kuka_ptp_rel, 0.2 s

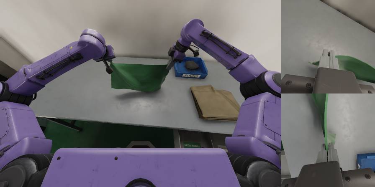R joints 97 41 93 81 -40 -109 -13, 578 -175 1050, 0 24 -97, 100 -2 0, 6. L joints 91 50 106 113 -86 -106 107, 580 178 1109, 65 4 -76, 19 -97 12, 3. Torso joints 752. Base. Head 0 57. Camera 120 0 1454, 54 0 -84, 0 -100 0

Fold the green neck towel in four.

R: PTP_REL {A1 2.58, A2 -0.43, A3 -2.31, A4 -1.01, A5 0.51, A6 -4.42, A7 2.11}
R: GRIP(0.0)
L: PTP_REL {A1 -2.90, A2 0.29, A3 -0.54, A4 0.17, A5 -4.09, A6 2.44, A7 0.45}
L: GRIP(0.6)
